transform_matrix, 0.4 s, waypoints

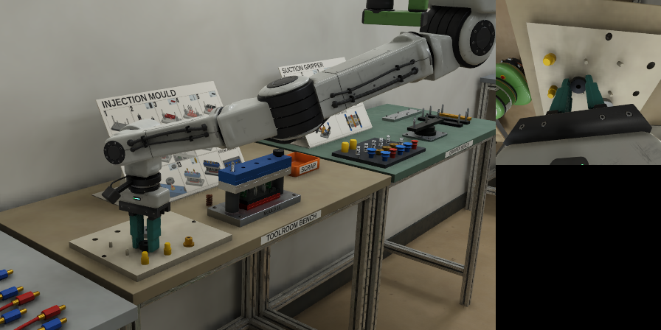R 882 243 30, 0 0 -100, 100 -5 0, 28. Base. Camera 229 1244 570, 37 -88 -30, -92 -40 2
matrix: 0.051 0.999 0.002 0.882 0.999 -0.051 -0.002 0.243 -0.002 0.002 -1.000 0.030; gripper: 0.028
base: 0.000 0.000 0.000

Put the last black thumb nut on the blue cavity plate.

matrix: 0.062 0.998 0.001 0.882 0.998 -0.062 -0.004 0.243 -0.004 0.002 -1.000 0.039; gripper: 0.018
